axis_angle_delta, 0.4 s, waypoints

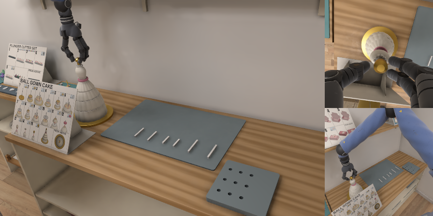R 794 15 336, 1 1 -100, 11 -99 0, 36, tips 0 -30 176, 15 29 178, -15 29 178. Base. Camera -149 -1113 788, 72 49 -49, 52 -85 -10

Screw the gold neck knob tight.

position: -0.3 -0.2 0.0; rotation: -0.01 0.00 1.00 45.9; gripper: 3.6; thumb: 0.0 0.1 0.0; index: 0.0 0.1 0.0; middle: 0.0 0.0 0.0
base: 0.0 0.0 0.0
